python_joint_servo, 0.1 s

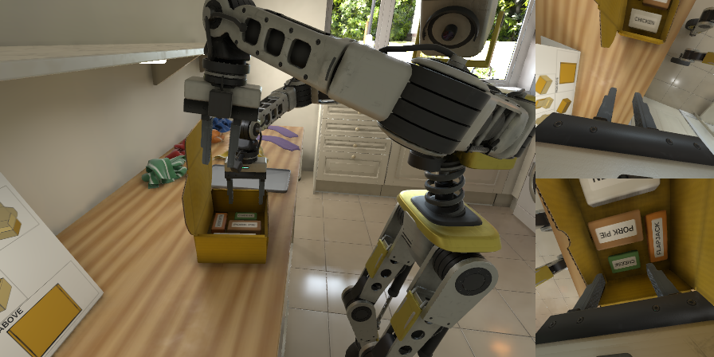R joints 85 20 -98 80 -94 79 -29, 491 -68 69, 0 0 -100, 100 0 0, 73. L joints 105 42 -85 81 95 -102 -51, 519 242 306, 11 0 -99, -99 1 -11, 30. Torso joints 450. Base. Camera 448 740 487, -2 -92 -40, -100 1 2
right.servo_j([1.475, 0.343, -1.717, 1.392, -1.635, 1.382, -0.511])
right.gripper.move(0.073)
left.servo_j([1.835, 0.738, -1.477, 1.420, 1.656, -1.777, -0.889])
left.gripper.move(0.030)
torso.move(0.450)
base.move(0.000, 0.000, 0.000)

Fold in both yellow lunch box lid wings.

right.servo_j([1.530, 0.364, -1.685, 1.415, -1.593, 1.440, -0.520])
right.gripper.move(0.076)
